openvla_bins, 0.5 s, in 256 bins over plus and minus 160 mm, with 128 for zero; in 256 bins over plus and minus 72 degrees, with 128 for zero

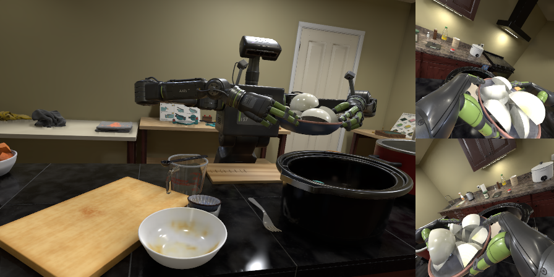R 230 -62 758, 82 45 34, 29 18 -94, 96, tips 15 -14 122, 23 95 127, 7 106 125, -10 40 66, -21 39 59. L 385 -59 794, -91 40 -9, -17 -17 97, 96, tips 13 15 121, 24 -106 124, 6 -107 125, -9 -40 66, -21 -39 60. Base. Camera 325, 8 -97 -22

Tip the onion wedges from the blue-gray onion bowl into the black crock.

128 128 128 128 128 128 226 128 128 128 128 130 127 128 129 127 128 128 128 128 128 128 128 128 128 128 128 128 243 128 128 128 128 128 128 128 128 127 128 128 128 128 128 128 128 128 128
